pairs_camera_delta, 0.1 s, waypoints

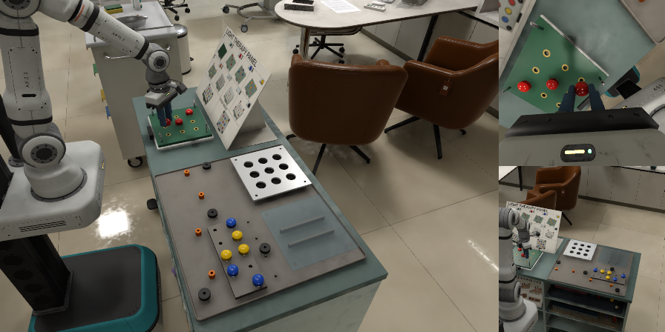R -282 -155 1213, -1 75 66, -41 60 -69, 25. Base. Camera 781, 1 -75 -66

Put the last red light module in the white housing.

position x=+0 y=+3 z=+5 rotation rx=+0.2 ry=+0.0 rz=+0.1 grip=-25 | base forward=+0 left=+0 turn_left=+0.0
